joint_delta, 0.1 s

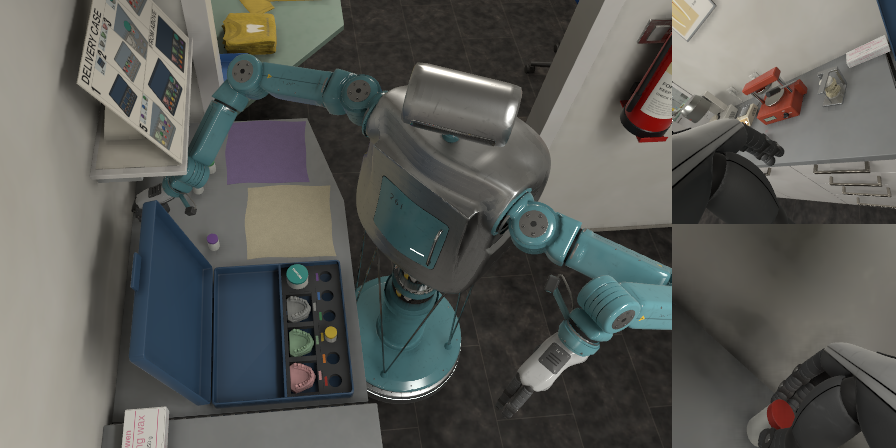R joints 71 72 -100 84 -153 43 -87, 502 -565 38, 12 -10 -99, 76 -63 16, 23, tips 15 26 124, 21 65 126, 4 65 125. L joints 65 103 -21 124 102 -86 28, 329 415 419, 0 0 -100, -100 0 0, 96, tips 15 12 123, 21 -106 124, 4 -106 125. Torso joints 379. Base. Camera 827 399 1454, -40 -36 -84, -71 70 4

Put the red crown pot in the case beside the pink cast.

R500501500502500501500485t502517495i499490497m501496498
